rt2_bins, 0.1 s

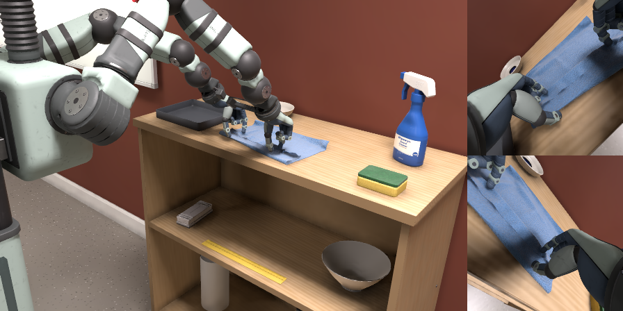R 534 -311 905, 1 1 -100, 100 -9 1, 11, tips 13 23 103, 14 57 104, 5 36 60, -8 34 53. L 552 -158 903, -4 -21 -98, -99 13 1, 27, tips 12 -13 104, 12 -68 105, 5 -37 63, -8 -34 56. Camera -395 -964 1361, 70 60 -39, 65 -76 1

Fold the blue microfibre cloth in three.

0 129 128 129 128 128 128 215 127 118 130 127 135 130 128 128 131 128 128 131 128 128 129 129 126 128 184 127 131 128 127 126 128 127 128 129 127 128 129
